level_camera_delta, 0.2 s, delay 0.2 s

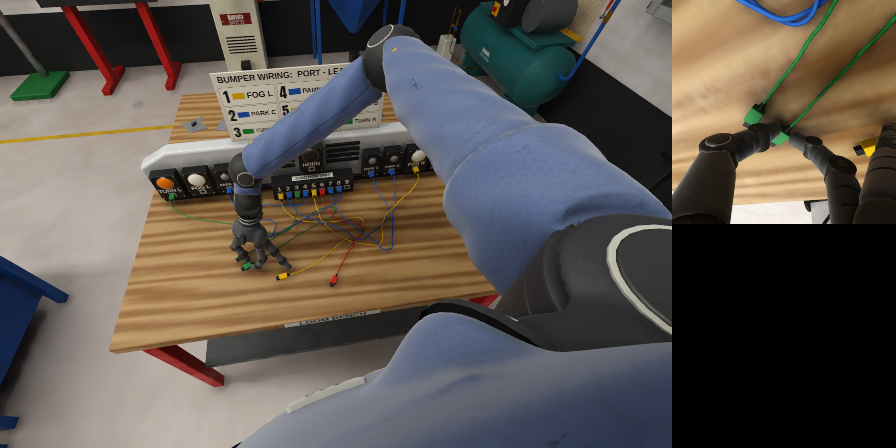R -286 870 506, -16 97 -19, 95 10 -30, 64, tips 0 -15 175, 15 125 157, -15 17 179. Base. Head -30 53. Camera 1752, 0 80 60, 100 0 0

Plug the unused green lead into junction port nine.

R500492499500500500485t500506500i500503497m500486494 B500500500
